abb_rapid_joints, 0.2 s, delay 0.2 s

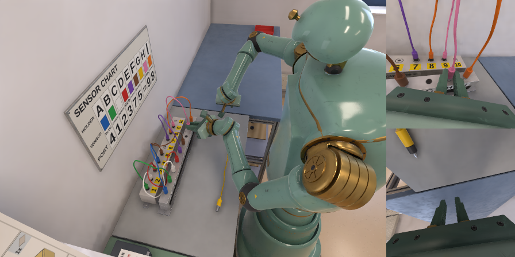R joints 79 57 -107 126 102 -134 35, 342 -355 75, 1 -58 -81, 100 1 0, 21. L joints 30 -9 -64 84 -16 -68 76, 494 -160 89, 86 -31 -41, -34 -94 0, 14. Torso joints 322. Base. Camera 269 549 836, 20 -67 -72, -97 -24 -5
T_ROB_R: MoveAbsJ [78.9,56.6,-106.6,125.8,102.0,-133.8,35.0], vmax, fine, tool0;
T_ROB_R: g_MoveTo 21.4;
T_ROB_L: MoveAbsJ [30.0,-9.0,-64.1,84.0,-16.2,-68.0,75.8], vmax, fine, tool0;
T_ROB_L: g_MoveTo 14.1;
Set_torso [322.0];
Set_base [0.0,0.0,0.0];

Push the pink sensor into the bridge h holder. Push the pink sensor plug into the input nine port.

T_ROB_R: MoveAbsJ [78.9,56.6,-106.5,125.6,101.9,-133.7,34.8], vmax, fine, tool0;
T_ROB_L: MoveAbsJ [29.9,-9.2,-64.4,81.9,-17.0,-66.6,76.6], vmax, fine, tool0;
T_ROB_L: g_MoveTo 0.4;
